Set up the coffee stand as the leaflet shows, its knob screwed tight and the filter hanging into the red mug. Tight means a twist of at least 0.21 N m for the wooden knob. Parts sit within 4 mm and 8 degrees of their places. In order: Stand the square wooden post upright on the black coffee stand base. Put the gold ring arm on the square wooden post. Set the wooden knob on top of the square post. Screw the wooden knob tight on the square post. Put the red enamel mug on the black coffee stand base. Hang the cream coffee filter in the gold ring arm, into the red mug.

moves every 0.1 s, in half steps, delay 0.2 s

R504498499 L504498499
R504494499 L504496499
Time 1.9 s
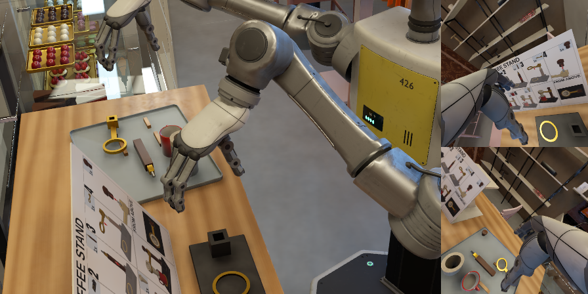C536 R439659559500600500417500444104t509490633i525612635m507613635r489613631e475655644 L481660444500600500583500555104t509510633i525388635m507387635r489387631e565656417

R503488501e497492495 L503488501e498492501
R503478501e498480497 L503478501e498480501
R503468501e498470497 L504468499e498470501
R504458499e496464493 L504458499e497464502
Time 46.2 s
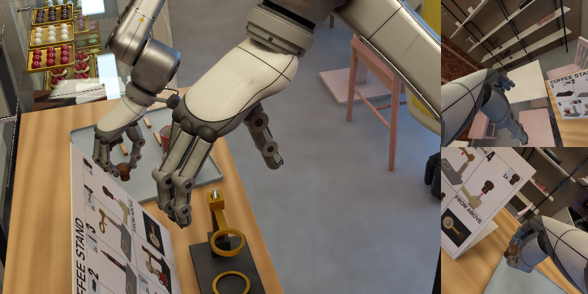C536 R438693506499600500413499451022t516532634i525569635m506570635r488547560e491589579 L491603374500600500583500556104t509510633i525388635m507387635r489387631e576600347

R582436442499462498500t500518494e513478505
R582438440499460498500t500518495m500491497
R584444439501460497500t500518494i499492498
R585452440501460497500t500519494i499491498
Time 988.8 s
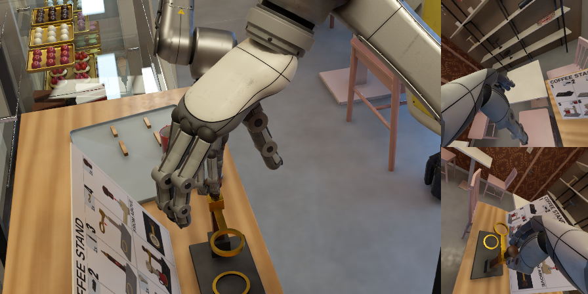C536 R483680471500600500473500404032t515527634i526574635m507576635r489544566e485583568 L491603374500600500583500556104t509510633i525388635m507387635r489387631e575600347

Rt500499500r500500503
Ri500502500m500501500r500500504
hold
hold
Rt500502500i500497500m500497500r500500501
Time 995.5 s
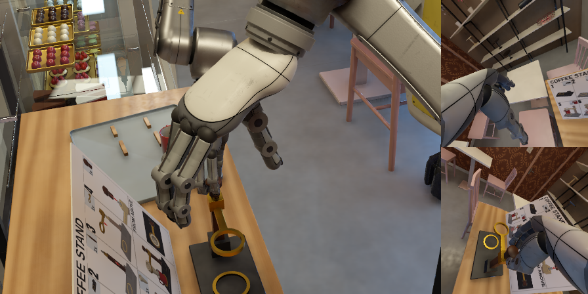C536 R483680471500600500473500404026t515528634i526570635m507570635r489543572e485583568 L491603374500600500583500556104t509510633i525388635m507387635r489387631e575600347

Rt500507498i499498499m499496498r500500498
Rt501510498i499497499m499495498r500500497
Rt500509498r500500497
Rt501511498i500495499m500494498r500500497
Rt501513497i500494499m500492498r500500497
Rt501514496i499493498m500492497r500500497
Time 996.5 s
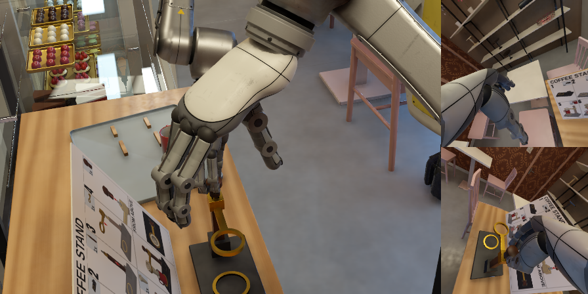C536 R483680471500600500473500404022t515530634i526569635m507569635r489544564e485583568 L491603374500600500583500556104t509510633i525388635m507387635r489387631e575600347

Rm500501500
Ri500501500m500501500
Rt500499500i500501500m500501500
Ri500502500m500501500
Rt499496500i500504500m500504500
hold
Ri500503500m500504500r500500501
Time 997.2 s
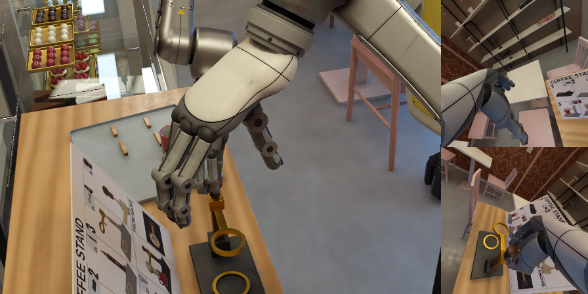C536 R483680471500600500473500404027t515528634i526571635m507571635r489544566e485583568 L491603374500600500583500556104t509510633i525388635m507387635r489387631e575600347

Rt500499500i500502500m500503500r500500503
Rr500500504
Ri500501500
Rr500500502
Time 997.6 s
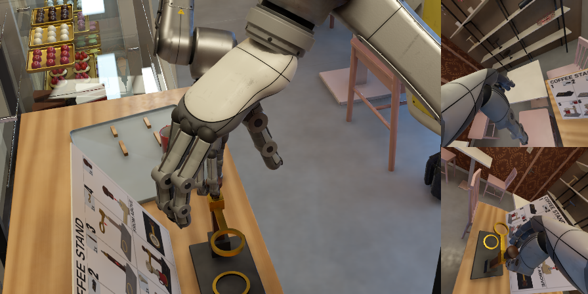C536 R483680471500600500473500404034t514525634i526575635m507575635r489544567e485583568 L491603374500600500583500556104t509510633i525388635m507387635r489387631e575600347

Ri500501501
Rt500503501i500498501m500496500r500500501
Rt501504500i500496500m500495500
Rt501504500i500494500m500495500
Rt501505500i500494500m500495500
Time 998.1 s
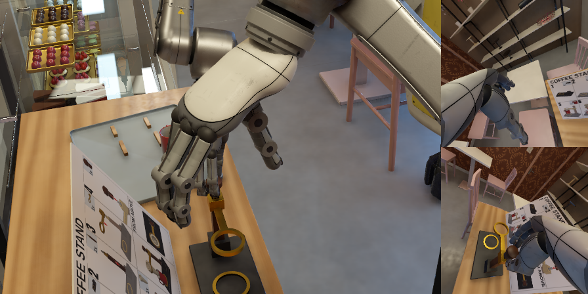C536 R483680471500600500473500404033t515526634i526575636m507575635r489544571e485583568 L491603374500600500583500556104t509510633i525388635m507387635r489387631e575600347

hold
Rt499500500i500499500m500499500
Rt500508497i499496498m500496498r500500499
Rt501516495i499492497m500493496r500500497
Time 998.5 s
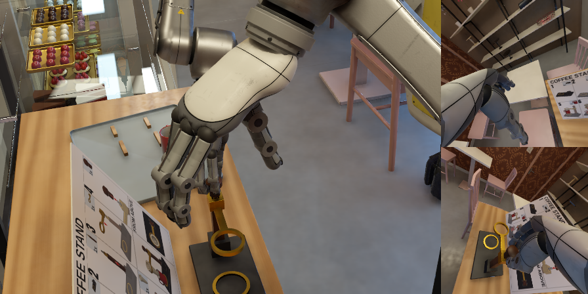C536 R483680471500600500473500404024t515530634i526569635m507570635r489544571e485583568 L491603374500600500583500556104t509510633i525388635m507387635r489387631e575600347

Rt501518495m500492497
Rt501520494i499491497m500491496r500500497
Rt502521493i498490497r500500497
Rt502522493i498489497m499489496r500500497
Rt502521493r500500497
Rt501511497i499494498m500495498r500500499
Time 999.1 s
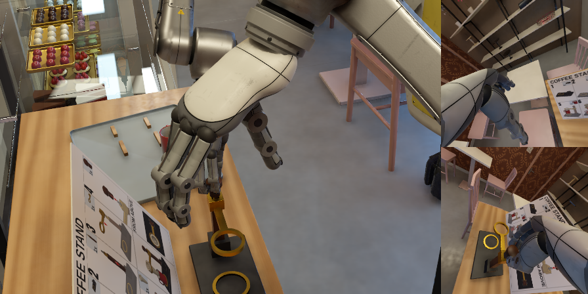C536 R483680471500600500473500404022t515531633i526568635m507569635r489544566e485583568 L491603375500600500583500556104t509510633i525388635m507387635r489387631e575600347

Rt500500499i500500499m501500500r500500502
Rt500499500i500501500m501501500
Ri500501500m500501500
Rt500501500i500501500m500501500
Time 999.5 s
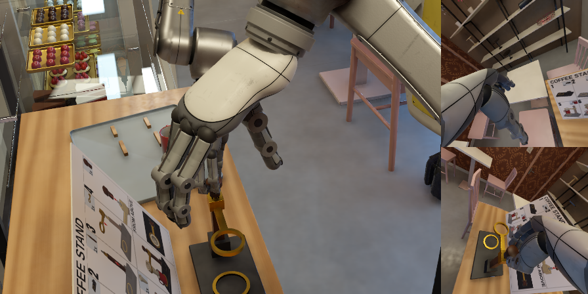C536 R483680471500600500473500404025t515529633i526570635m507570635r489544567e485583568 L491603374500600500583500556104t509510633i525388635m507387635r489387631e575600347

Rt500500499i500501500m500502500
Rt500497500i500504500m500504500
Rt499496500m500504499
Ri500503500m500503500
Rt500499500i500503500m500502500r500500502
Rr500500503
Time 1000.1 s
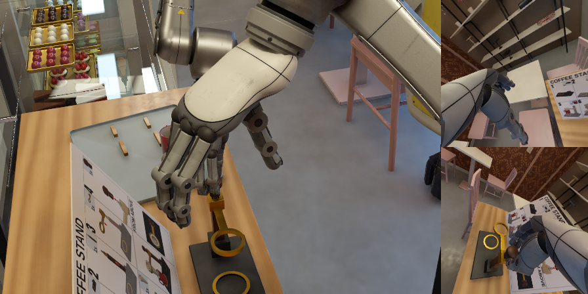C536 R483680471500600500473500404032t515526633i526573635m507574634r489544567e485583568 L491603374500600500583500556104t509510633i525388635m507387635r489387631e575600347

Rr500500503
Rt500500501r500500502
Rm500501501
Rt500502501i500498501m500497501r500500501
Rt501505500i500496500m500495500
Rt501505500i500496500m500494500
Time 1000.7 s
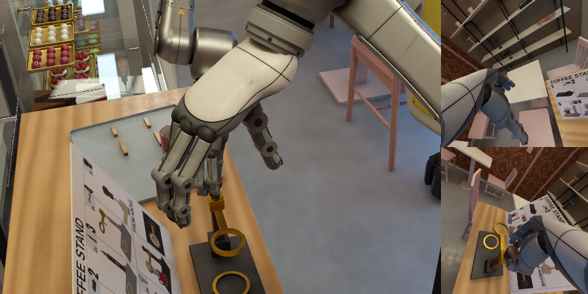C536 R483680471500600500473500404035t514525634i526576635m507576635r489544571e485583568 L491603374500600500583500556104t509510633i525388635m507387635r489387631e575600347

Rt501505500i500494500m500495500
Rt500505499i499498500m500498499
Rt501513496i499495498m499495497r500500497
Rt502519494i498493497m499492496
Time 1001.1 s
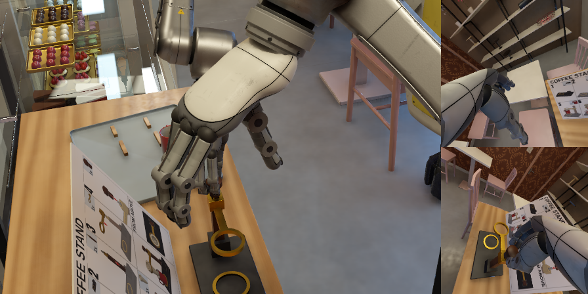C536 R483680471500600500473500404025t515529635i526570636m507571636r489544571e485583568 L491603375500600500583500556104t509510633i525388635m507387635r489387631e575600347

Rt501513496i499495498m499494497r500500497
Rt501513496i499495499m500494498r500500497
Rt500513496i499494499r500500497
Rt500515496i499493499m500493498r500500497
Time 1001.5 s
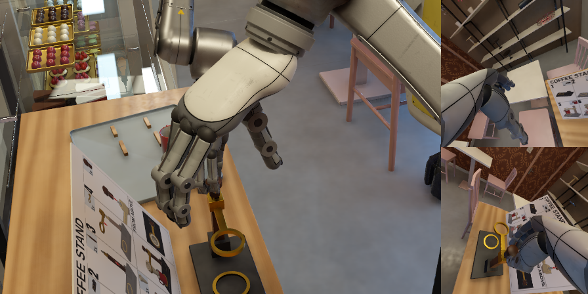C536 R483680471500600500473500404022t515532634i525570635m506570634r489544568e485583568 L491603375500600500583500556104t509510633i525388635m507387635r489387631e575600347

Rt500515496r500501497
Rt500515496r500501497
Rt500508498i500497499m500497499r500500499
Rt500501500i500501500m500501500r500499502
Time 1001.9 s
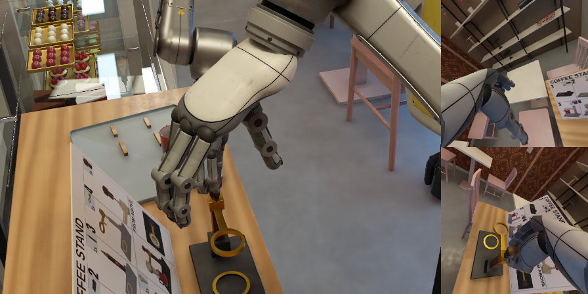C536 R483680471500600500473500404022t515531634i525569635m506570635r489544565e485583568 L491603375500600500583500556104t509510633i525388635m507387635r489387631e575600347

Rt500499500
Ri500501500m500501500
Ri500501500m500501500
Rt500500499i500502500m500502500
Rt500497500i500504500m500504500
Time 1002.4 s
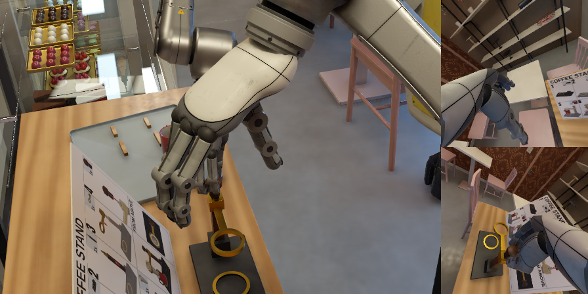C536 R483680471500600500473500404026t515529634i525571635m506571635r489544565e485583568 L491603374500600500583500556104t509510633i525388635m507387635r489387631e575600347

Rt499496500
hold
Rt500499500i500502500m500501500r500500502
Rm500501500r500500504
Rt500499500r500500505
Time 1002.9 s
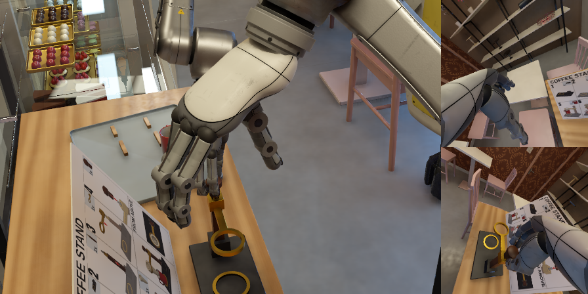C536 R483680471500600500473500404034t514525634i525575635m506575635r489544565e485583568 L491603374500600500583500556104t509510633i525388635m507387635r489387631e575600347

Rt500499500m500501500
Rr500500502
Rt500503500i500497500m500497500r500500501
Rt501504500i500496500m500496500
Ri500496500m500496500
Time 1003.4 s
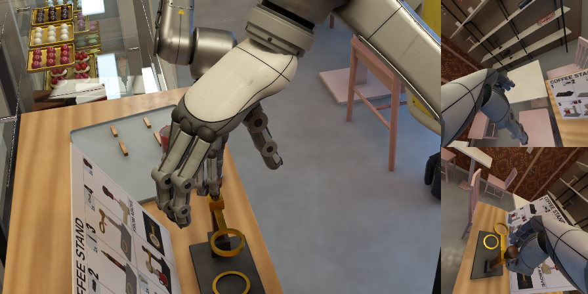C536 R483680471500600500473500404035t514525634i525576635m507576635r489544571e485583568 L491603374500600500583500556104t509510633i525388635m507387635r489387631e575600347

Rt500503500i500496500m500496500
Rt500503500i500496500m500496500
hold
Rt500504499m500499499
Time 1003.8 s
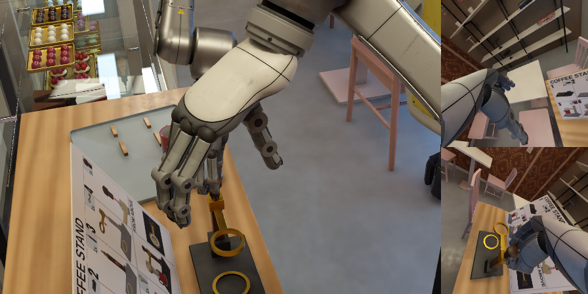C536 R483680471500600500473500404025t515529634i525570635m506570635r489544571e485583568 L491603375500600500583500556104t509510633i525388635m507387635r489387631e575600347

Rt501513497i499495499m500495498r500500497
Rt502521493i499491497m500491496
Rt502522493i499490496m500490496r500500497
Rt502522493i499488496m500488496r500500497
Rt502521494r500500497
Rt502521493i498489497m499489496r500500497
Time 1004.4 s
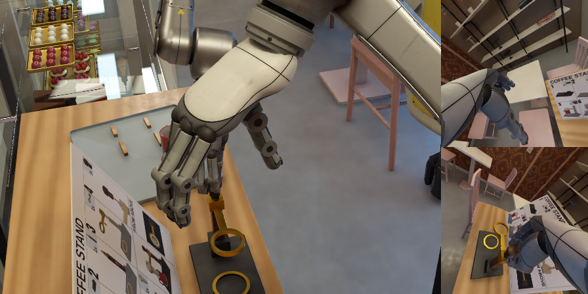C536 R483680471500600500473500404021t516532633i526569635m507569635r489544567e485583568 L491603375500600500583500556104t509510633i525388635m507387635r489387631e575600347

Rt502520494i498490497m499490496r500501497
Rt501518495i498492498m499491497r500501497
Rt501509498i499496499m500496499r500500499
Rt500501500i501500500m501500500r500499502
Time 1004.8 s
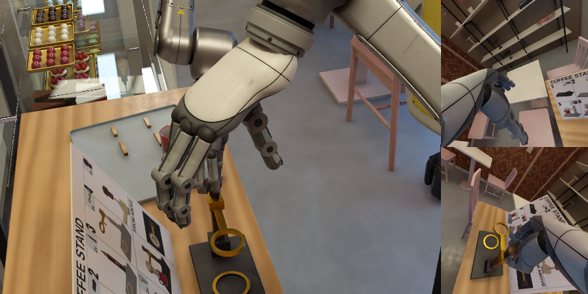C536 R483680471500600500473500404022t515531634i526568635m506569635r489544563e485583568 L491603374500600500583500556104t509510633i525388635m507387635r489387631e575600347

Rt500499500m501500500
Ri500501500m500501500
hold
Rt500500499i499502500m500501500
Rt499496500i500505500m500506500
Rt499495500i500506500m500507500r500500503
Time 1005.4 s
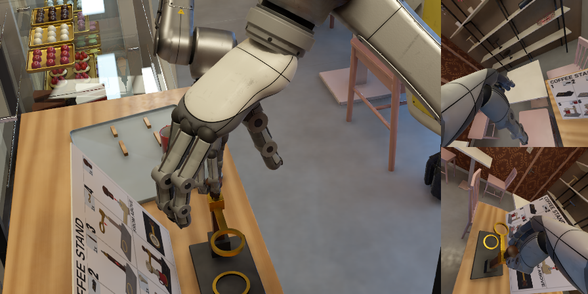C536 R483680471500600500473500404026t515529634i526570635m507571635r489544565e485583568 L491603374500600500583500556104t509510633i525388635m507387635r489387631e575600347

Rr500500504
Rt500499500m500502500r500500505
hold
Rm500499500
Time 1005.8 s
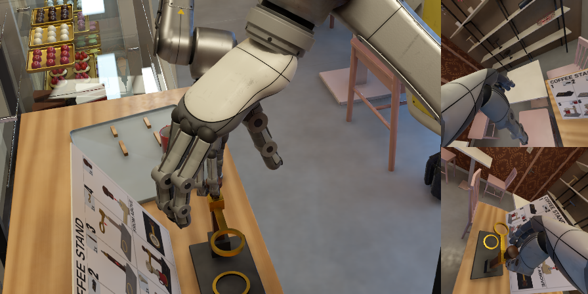C536 R483680471500600500473500404037t514524634i526576635m507577635r489543569e485583568 L491603374500600500583500556104t509510633i525388635m507387635r489387631e575600347

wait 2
Rt500503500i499497500m500497500
Rt501504500i499495500m500495500
Rm500495500
Rt500503501i500495500m500495500
Rt500503501
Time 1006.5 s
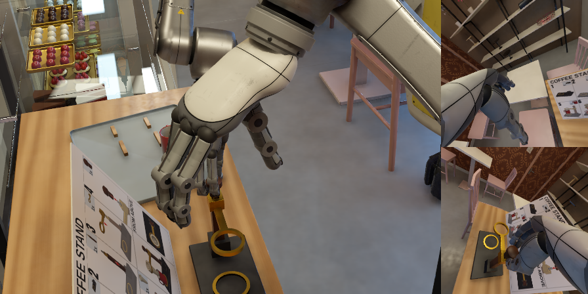C536 R483680471500600500473500404029t515528634i525573635m507573635r489543571e485583568 L491603374500600500583500556104t509510633i525388635m507387635r489387631e575600347

Rt501504500
Rt500505499m500497499
Rt501513496i499494498m500494497r500500498
Rt501517494i499492497m500491496r500500497
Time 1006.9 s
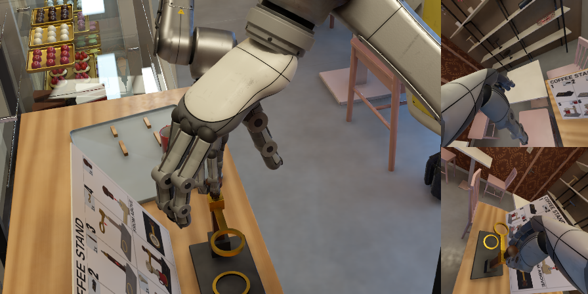C536 R483680471500600500473500404024t515530634i525569635m507570635r489543571e485583568 L491603375500600500583500556104t509510633i525388635m507387635r489387631e575600347

Rt501515496i499493498m500493497r500500497
Rt501515496i499492498m499492498r500500497
Rt501518495i499491498m499490497r500500497
Rt501518495r500500497
Rt501509498i499496499m500496498r500500499
Rt500501500i500501500m500501500r500500502
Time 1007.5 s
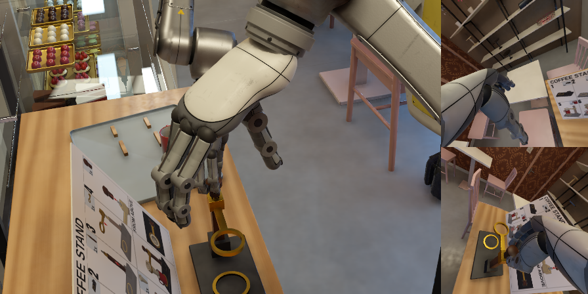C536 R483680471500600500473500404022t515531634i526568635m506569635r489544566e485583568 L491603375500600500583500556104t509510633i525388635m507387635r489387631e575600347

Rt500499500
Ri500501500m500501500
Rt500499500i500501500m500501500
Ri500502500m501502500
Rt499496500i500505500m501506500
Rt499496500i500505500r500500502
Ri500504500m500504500r500500503
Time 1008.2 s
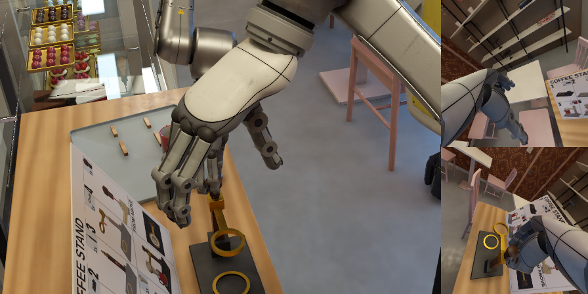C536 R483680471500600500473500404027t515528634i526571635m507572635r489544567e485583568 L491603374500600500583500556104t509510633i525388635m507387635r489387631e575600347

Rt500499500i500502500r500500503
Rr500500502
hold
hold
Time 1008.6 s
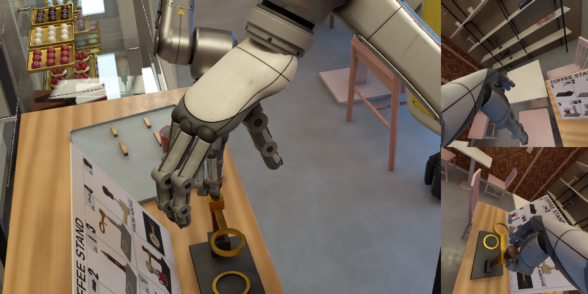C536 R483680471500600500473500404036t514525634i526576635m507576635r489543571e485583568 L491603374500600500583500556104t509510633i525388635m507387635r489387631e575600347

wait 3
Rt501504500i500496500m500496500
Rt501506500i500495500m500495500
Ri500495500m500495500
Rt501504500i500496500m500495500
Rt500503499i500499499m500499499
Rt501511497i499495499m499495498r500500498
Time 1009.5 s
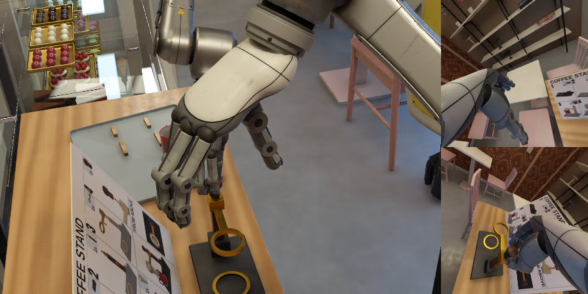C536 R483680471500600500473500404026t515529634i526571635m507572635r489543571e485583568 L491603375500600500583500556104t509510633i525388635m507387635r489387631e575600347

Rt502520494i498492497m499492496r500500497
Rt502522493i498490497m499490496r500500497
Rt501519494m500491497r500500497
Rt501515496i499493498m500493498r500500497
Rt501515496r500500497
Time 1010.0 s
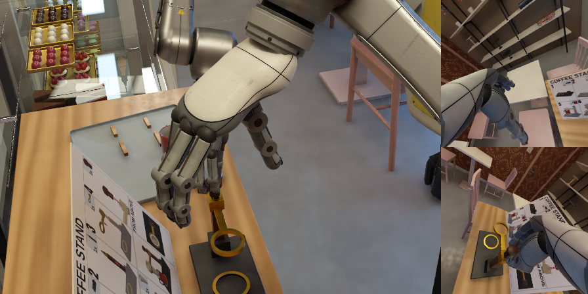C536 R483680471500600500473500404022t515532634i525569635m506569634r489544567e485583568 L491603375500600500583500556104t509510633i525388635m507387635r489387631e575600347

Rt500515496r500500497
Rt500514496m500494498r500501497
Rt500507498i500497499m500497499r500500499
Rt500501500i500500501m500499500r500500502
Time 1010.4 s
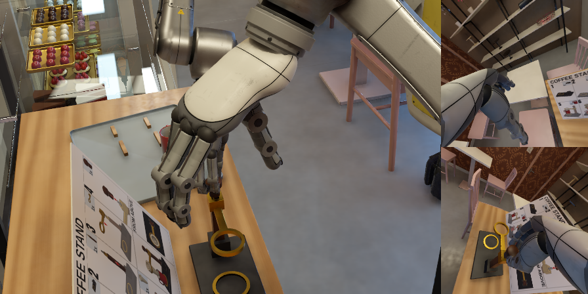C536 R483680471500600500473500404022t515531634i525569635m506569635r489544563e485583568 L491603375500600500583500556104t509510633i525388635m507387635r489387631e575600347

Rt500499500i500501500m500501500
hold
Ri500501500m500501500
Rt500499500i500502500m500502500
Rt499496500i500504500m500505500
hold
Rr500500501
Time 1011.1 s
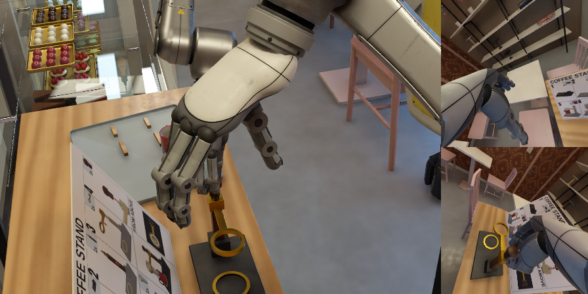C536 R483680471500600500473500404029t515528634i526572635m506573635r489544565e485583568 L491603374500600500583500556104t509510633i525388635m507387635r489387631e575600347

Ri500502500r500500503
Rm500501500r500500504
Ri500502500r500500504
hold
